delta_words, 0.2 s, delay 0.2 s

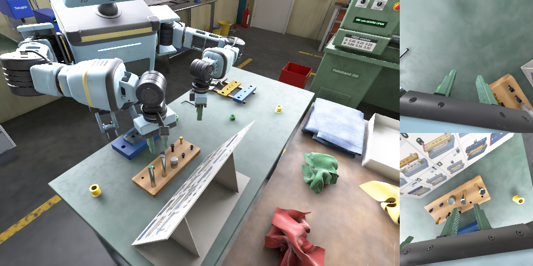R -110 486 473, 0 100 0, -78 0 -62, 34. L 22 569 763, -1 100 0, 5 0 -100, 46. Base. Camera 660, 3 67 74, 100 -4 0

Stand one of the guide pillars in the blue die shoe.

R right 9 down 13 tipaway 0 L right 97 up 1 away 40 ccw 8 B500500500
